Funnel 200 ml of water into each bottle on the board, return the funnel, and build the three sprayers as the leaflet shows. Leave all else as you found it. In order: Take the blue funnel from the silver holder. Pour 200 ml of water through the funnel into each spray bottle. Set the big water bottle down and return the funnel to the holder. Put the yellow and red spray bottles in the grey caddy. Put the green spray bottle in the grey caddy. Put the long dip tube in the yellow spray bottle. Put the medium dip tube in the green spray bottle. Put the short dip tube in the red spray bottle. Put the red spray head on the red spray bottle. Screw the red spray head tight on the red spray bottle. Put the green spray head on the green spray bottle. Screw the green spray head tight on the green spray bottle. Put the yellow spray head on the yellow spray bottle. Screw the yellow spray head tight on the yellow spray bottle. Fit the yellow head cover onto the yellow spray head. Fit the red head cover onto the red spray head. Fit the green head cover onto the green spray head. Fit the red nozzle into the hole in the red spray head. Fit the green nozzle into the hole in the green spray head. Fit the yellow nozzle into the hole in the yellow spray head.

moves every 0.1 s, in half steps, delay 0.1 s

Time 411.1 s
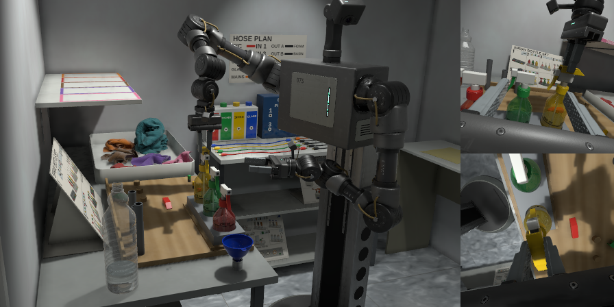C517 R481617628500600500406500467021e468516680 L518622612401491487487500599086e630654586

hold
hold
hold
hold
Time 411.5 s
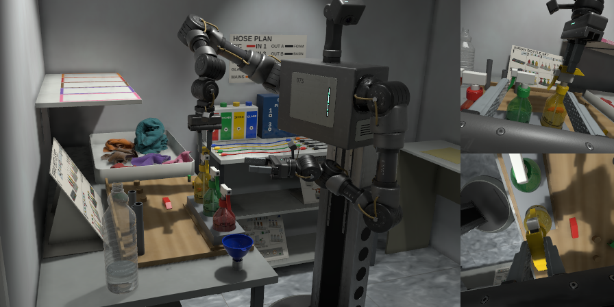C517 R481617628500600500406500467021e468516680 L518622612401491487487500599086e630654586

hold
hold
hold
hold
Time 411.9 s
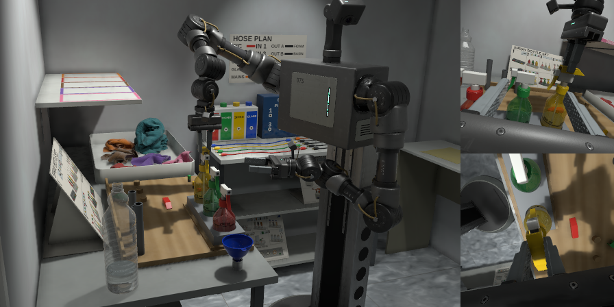C517 R481617628500600500406500467021e468516680 L518622612401491487487500599086e630654586

hold
hold
hold
hold
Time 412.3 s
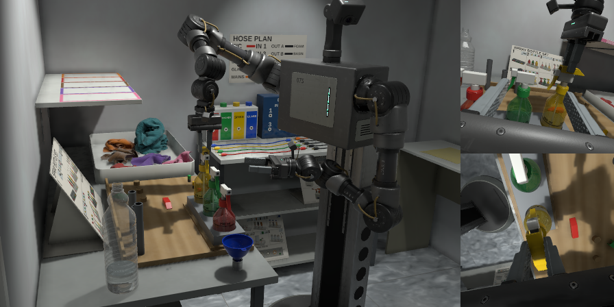C517 R481617628500600500406500467021e468516680 L518622612401491487487500599086e630654586

hold
hold
hold
hold
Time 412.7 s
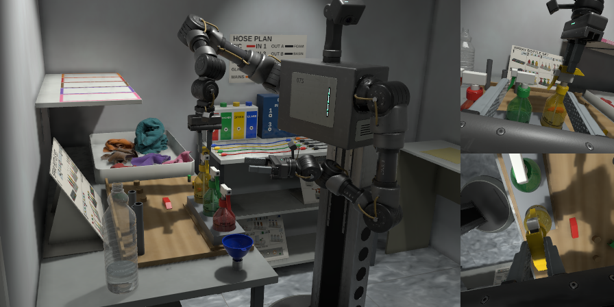C517 R481617628500600500406500467021e468516680 L518622612401491487487500599086e630654586

hold
hold
hold
hold
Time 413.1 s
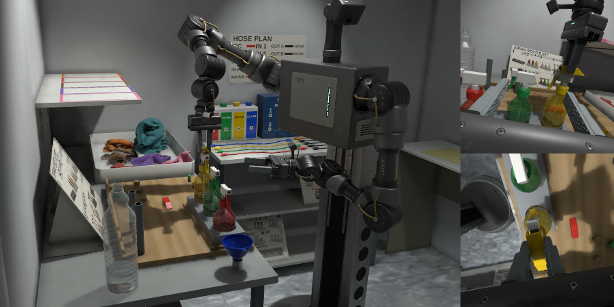C517 R481617628500600500406500467021e468516680 L518622612401491487487500599086e630654586

hold
hold
hold
hold
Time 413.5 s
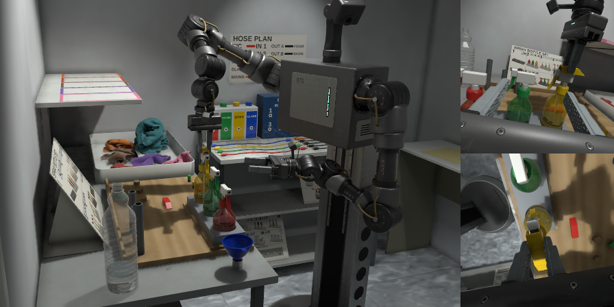C517 R481617628500600500406500467021e468516680 L518622612401491487487500599086e630654586

hold
hold
hold
hold
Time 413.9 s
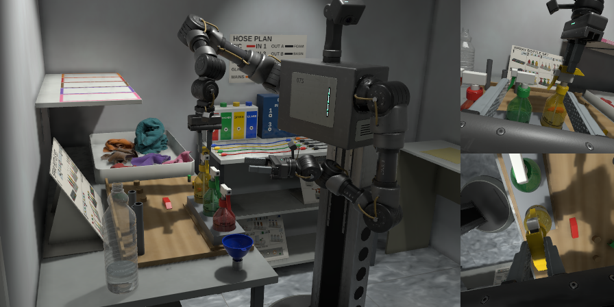C517 R481617628500600500406500467021e468516680 L518622612401491487487500599086e630654586

hold
hold
hold
hold
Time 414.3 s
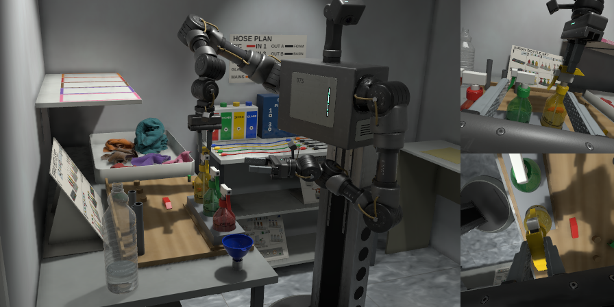C517 R481617628500600500406500467021e468516680 L518622612401491487487500599086e630654586

hold
hold
hold
hold
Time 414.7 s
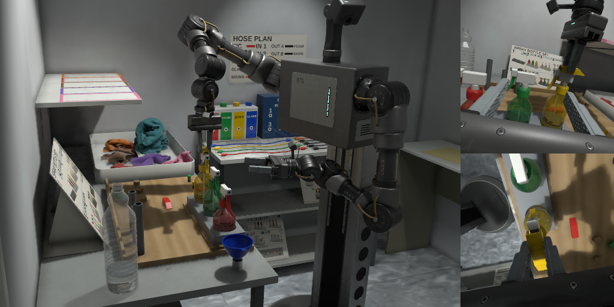C517 R481617628500600500406500467021e468516680 L518622612401491487487500599086e630654586

hold
R498500501
R498502501
R500506500
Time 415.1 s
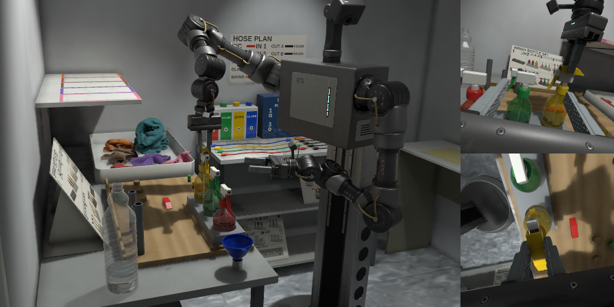C517 R481617629500600500406500467021e468516681 L518622612401491487487500599086e630654586

R500508500
R500508500
R500506500
R500506500
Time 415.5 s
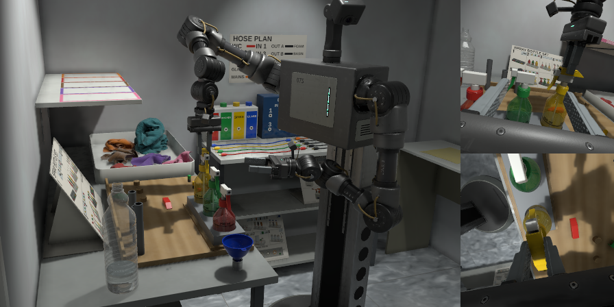C517 R481619629500600500406500467021e467517680 L518622612401491487487500599086e630654586

R500506500
R500506500
R500506500
R502508499
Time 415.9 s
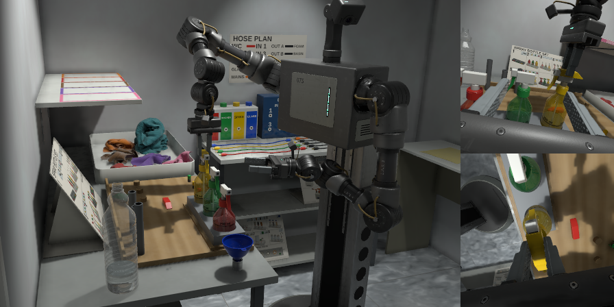C517 R481620629500600500406500467021e467518680 L518622612401491487487500599086e630654586

R502508499
R500510500
R498512501
R500500500
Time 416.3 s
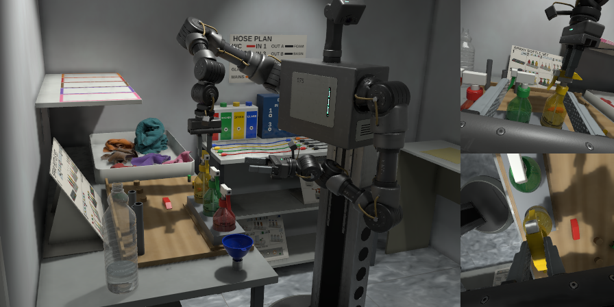C517 R481620628500600500406500467021e467518680 L518622612401491487487500599086e630654586

hold
hold
R500500500
hold
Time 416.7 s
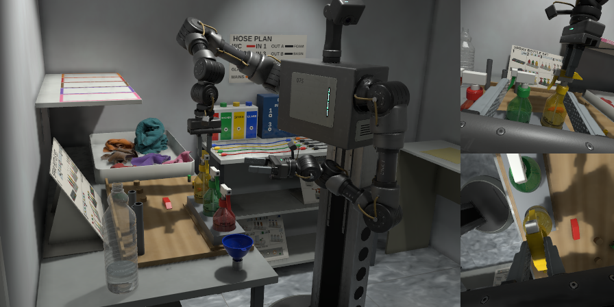C517 R481620628500600500406500467021e467518680 L518622612401491487487500599086e630654586

hold
hold
hold
hold
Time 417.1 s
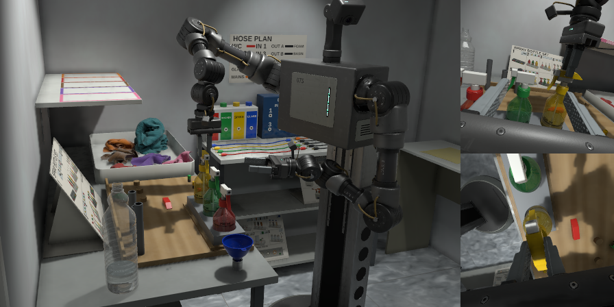C517 R481620628500600500406500467021e467518680 L518622612401491487487500599086e630654586

hold
hold
hold
hold
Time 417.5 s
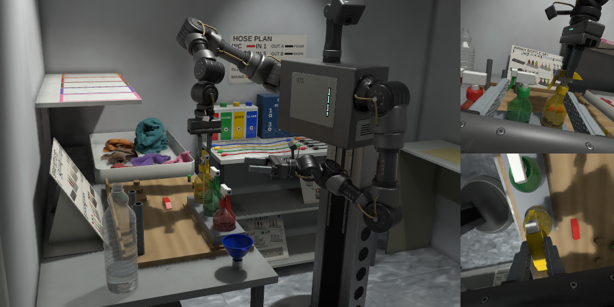C517 R481620628500600500406500467021e467518680 L518622612401491487487500599086e630654586

hold
hold
hold
hold
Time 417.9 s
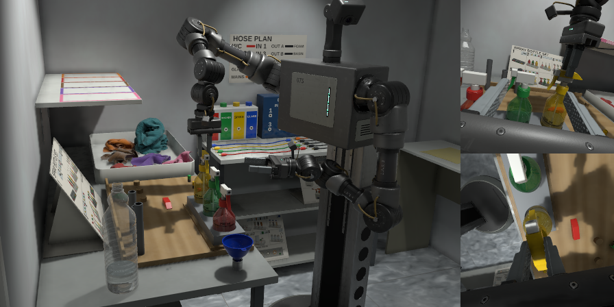C517 R481620628500600500406500467021e467518680 L518622612401491487487500599086e630654586

R500504500
R500506500
R500510500
R500512500
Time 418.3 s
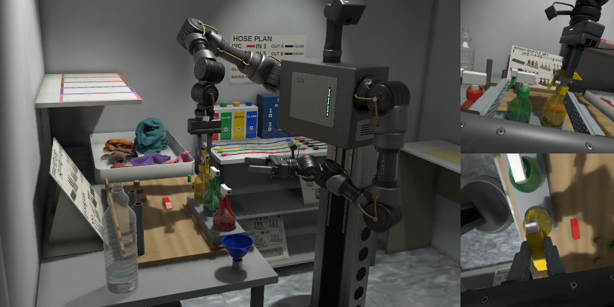C517 R481620628500600500406500467021e467519680 L518622612401491487487500599086e630654586

R500514500
hold
hold
R498510501
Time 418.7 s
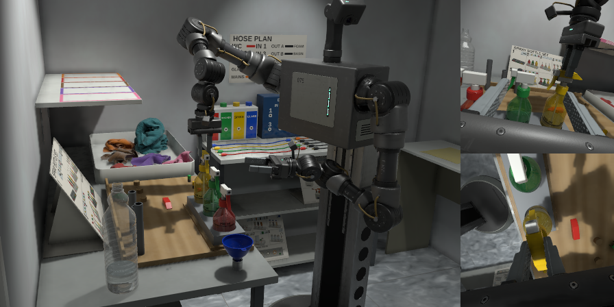C517 R481620628500600500406500467021e467519679 L518622612401491487487500599086e630654586

R498506501
R500502500
R500498500
R500494500
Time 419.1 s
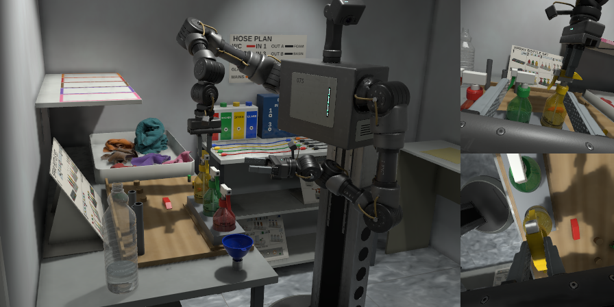C517 R481620628500600500406500467021e467519680 L518622612401491487487500599086e630655586

R500490500
R502490499
hold
hold
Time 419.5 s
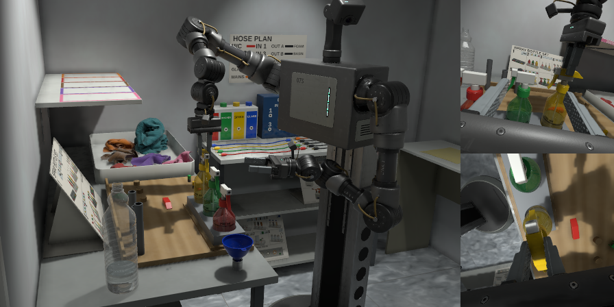C517 R481619628500600500406500467021e467518680 L518622612401491487487500599086e630654586

hold
hold
hold
hold
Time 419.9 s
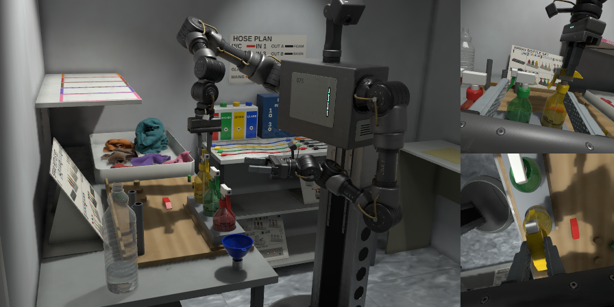C517 R481619628500600500406500467021e467518680 L518622612401491487487500599086e630654586

hold
hold
hold
hold
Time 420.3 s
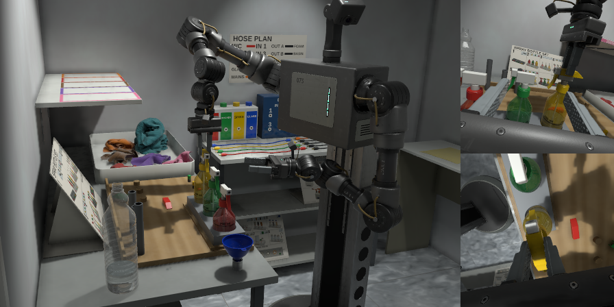C517 R481619628500600500406500467021e467518680 L518622612401491487487500599086e630654586

hold
hold
hold
hold
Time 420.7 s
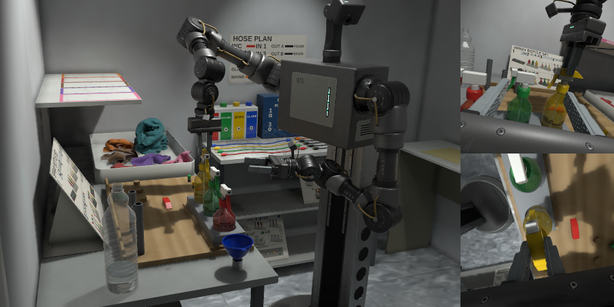C517 R481619628500600500406500467021e467518680 L518622612401491487487500599086e630654586

R500500500
R500504500
R500506500
R500504500500500500521
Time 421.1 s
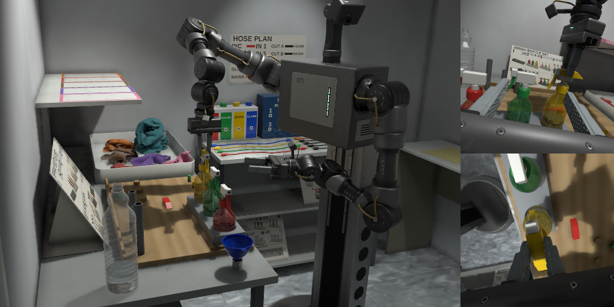C517 R481620628500600500406500467021e467518680 L518622612401491487487500599086e630654586

hold
hold
hold
hold
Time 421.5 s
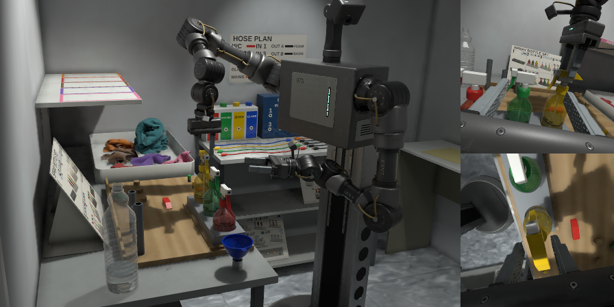C517 R481620628500600500406500467042e467519680 L518622612401491487487500599086e630654586

hold
hold
hold
hold
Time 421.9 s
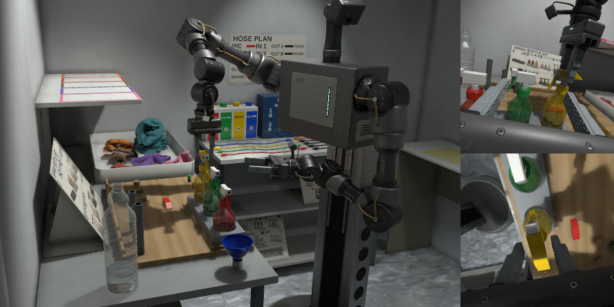C517 R481620628500600500406500467042e467519680 L518622612401491487487500599086e630654586

hold
hold
hold
hold
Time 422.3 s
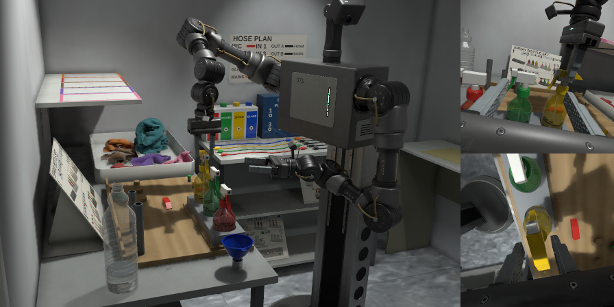C517 R481620628500600500406500467042e467519680 L518622612401491487487500599086e630654586

hold
R500498500
R500492500
R500484500
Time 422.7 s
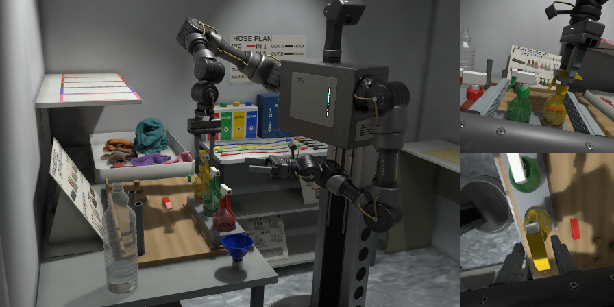C517 R481620628500600500406500467042e467519680 L518622612401491487487500599086e630654586

R501476502
R494470502
R484468503
R471472508
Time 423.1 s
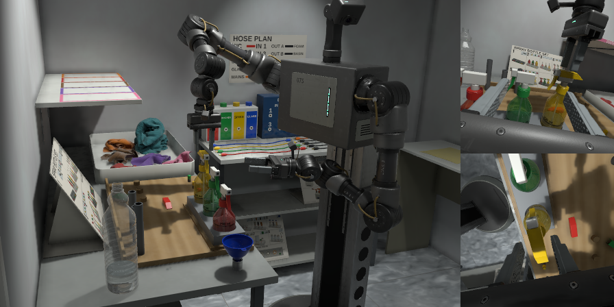C517 R480615629500600500406500467042e468516681 L518622612401491487487500599086e630654586

R459478515
R445486519
R436494523
R430504525e482524534
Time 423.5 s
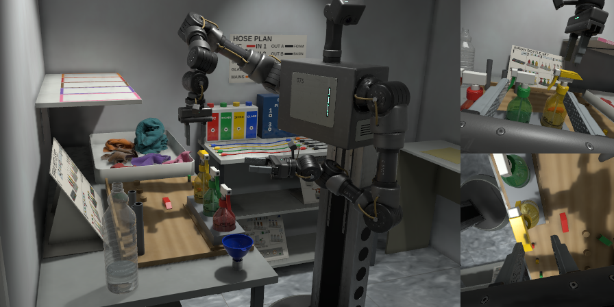C517 R471611632500600500406500467042e468514687 L518622612401491487487500599086e630654586

R430514525
R434528523
R440538521501498502500e477546519
R449552518e475556513
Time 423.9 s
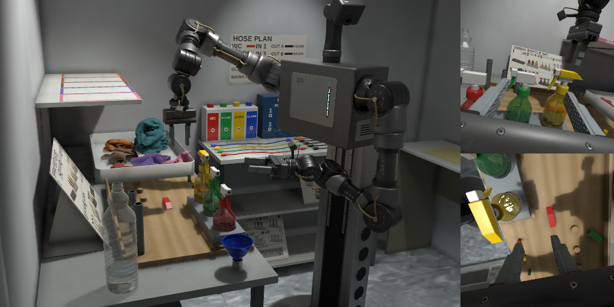C517 R457615636501600500406501467042e464519693 L518622612401491487487500599086e630655586

R459562515
R464568513
R470572511e478562504
R473572507e480564503
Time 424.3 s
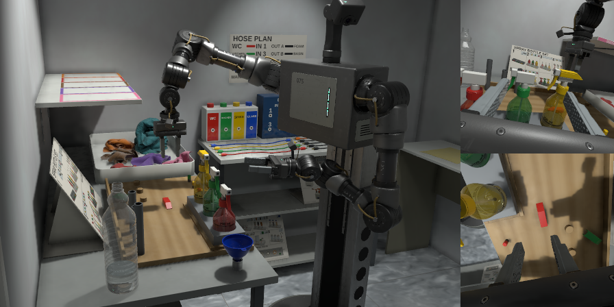C517 R448629639500600500406500466042e458533694 L518622612401491487487500599086e630654586

R477572506498498501500
R484568503
R494564500
R499562498
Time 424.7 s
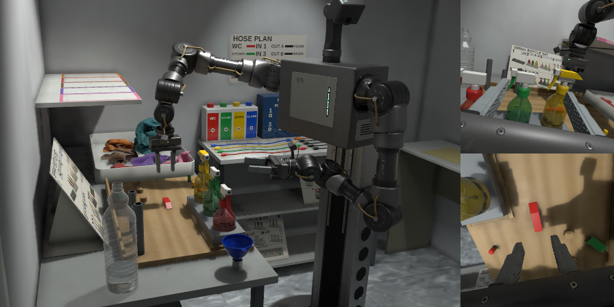C517 R445643640500600500406500465042e456544693 L518622612401491487487500599086e630654586

R502562499
R500558500
R498552501
R500542500
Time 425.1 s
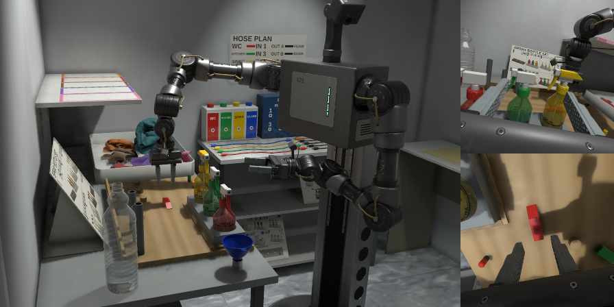C517 R445654640500600500406500465042e455550691 L518622612401491487487500599086e630654586

R500532500
R500522500
R501514502
hold
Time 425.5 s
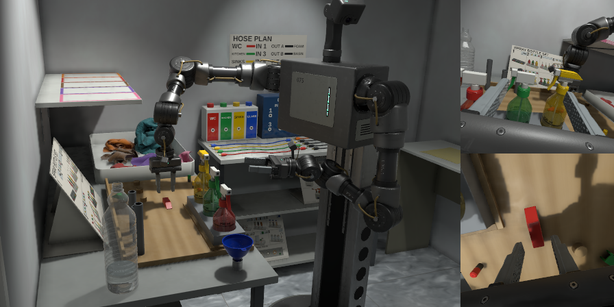C517 R445660640500600500406500465042e455555690 L518622612401491487487500599086e630654586

hold
hold
hold
hold
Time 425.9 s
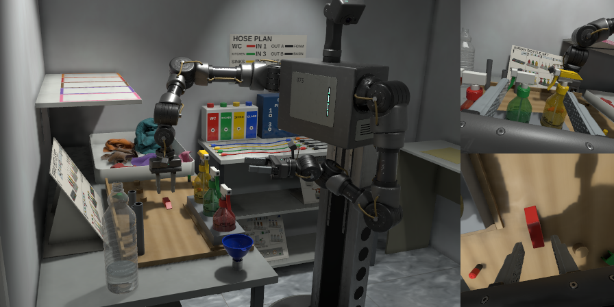C517 R445661640500600499406500465042e455555690 L518622612401491487487500599086e630654586

hold
hold
R500500500
hold
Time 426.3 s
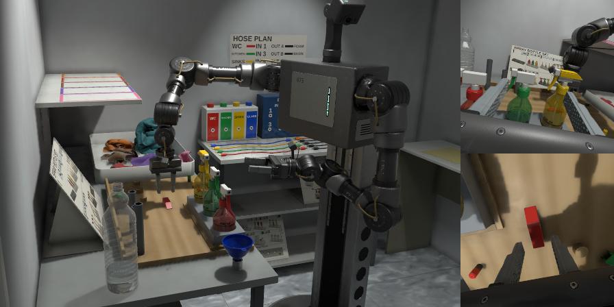C517 R445661640500600499406500465042e455555690 L518622612401491487487500599086e630654586

hold
hold
hold
hold
